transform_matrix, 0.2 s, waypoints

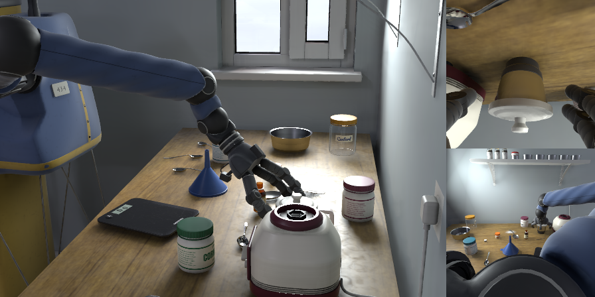R 935 -349 82, 69 -13 -71, 19 98 0, 124, tips 0 -74 176, 15 73 178, -15 72 178. Base. Camera 1187 -1564 618, -30 91 -30, 95 31 -2
matrix: -0.699 0.186 0.690 0.935 0.134 0.983 -0.129 -0.349 -0.702 0.002 -0.712 0.082; gripper: 0.124; thumb: 0.000 -0.074 0.176; index: 0.015 0.073 0.178; middle: -0.015 0.072 0.178
base: 0.000 0.000 0.000

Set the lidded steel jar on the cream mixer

matrix: -0.700 0.186 0.690 0.947 0.134 0.983 -0.129 -0.350 -0.702 0.002 -0.712 0.069
base: 0.000 0.000 -0.001
